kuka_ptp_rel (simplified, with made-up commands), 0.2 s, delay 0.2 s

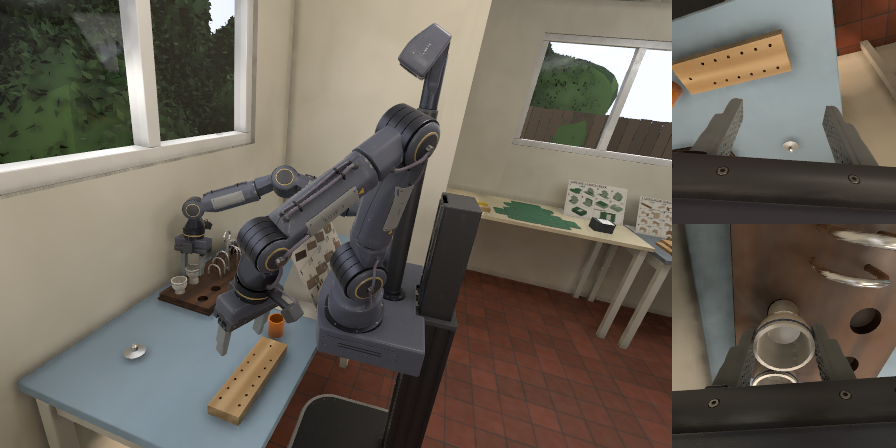R joints -9 81 18 38 -31 69 -72, 648 -1 74, -2 14 -99, -99 -13 0, 48. L joints 36 -12 -17 119 -1 53 -82, 239 440 265, 23 -11 -97, 43 90 0, 71. Torso joints 596. Base. Camera -5 917 721, 17 -91 -37, -97 -23 11

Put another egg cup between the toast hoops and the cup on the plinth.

R: PTP_REL {A1 0.09, A2 0.34, A3 -0.06, A4 -0.10, A5 -0.03, A6 -0.27, A7 -0.07}
R: GRIP(43.1)
